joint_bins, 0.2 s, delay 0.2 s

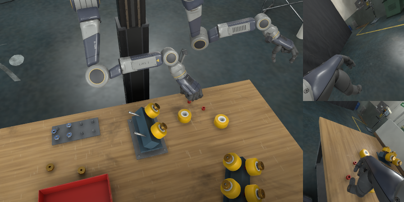R joints -3 40 -82 90 14 -68 47, 346 171 35, 0 0 -100, 71 70 0, 10, tips 18 29 105, 18 64 106, 6 43 73, -10 40 65, -21 39 59. L joints 92 23 -18 85 23 -58 -15, 266 699 80, 19 16 -97, -49 -84 -23, 62, tips 15 -8 124, 24 -85 125, 6 -85 125, -10 -40 67, -21 -39 59. Torso joints 664. Base. Camera 1009 -188 870, -63 16 -76, 26 97 0

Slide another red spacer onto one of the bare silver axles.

128 126 127 124 126 132 128 41 128 128 128 128 128 128 128 128 128 128 128 128 128 128 128 128 128 128 128 128 128 128 165 128 128 128 128 128 128 128 128 128 128 128 128 128 128 128 128 128 128 128
